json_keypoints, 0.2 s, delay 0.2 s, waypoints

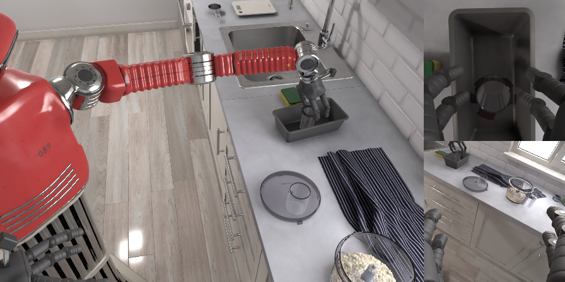R 419 -81 326, 41 83 -39, 91 -31 29, 126, tips 18 -74 147, 18 74 147, -18 74 147, -18 -74 147. L 482 822 98, 21 27 -94, 79 -61 0, 74, tips 18 45 146, 18 -45 147, -18 -41 146, -18 41 147. Camera 762 -193 922, -41 57 -71, 81 58 0
{"right": {"points": [369.9, -180.6, 372.0, 352.8, -58.4, 304.8, 485.1, -104.2, 346.7], "thumb": [18.4, -73.8, 146.7], "index": [18.4, 73.6, 146.7], "middle": [-18.4, 73.6, 146.7], "ring": [-18.4, -73.6, 146.7]}, "left": {"points": [456.9, 789.7, 211.0, 519.0, 793.4, 98.1, 444.4, 851.1, 98.4], "thumb": [18.4, 45.1, 146.4], "index": [18.4, -45.3, 146.7], "middle": [-18.4, -41.0, 146.2], "ring": [-18.4, 40.7, 146.6]}}

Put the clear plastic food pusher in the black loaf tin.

{"right": {"points": [370.0, -180.7, 371.9, 353.0, -58.5, 304.7, 485.2, -104.3, 346.7]}, "left": {"points": [456.5, 790.0, 211.0, 518.6, 793.6, 98.1, 443.9, 851.4, 98.4], "thumb": [18.4, 44.7, 146.4], "index": [18.4, -45.1, 146.6], "middle": [-18.4, -44.8, 146.2], "ring": [-18.4, 45.3, 146.5]}}
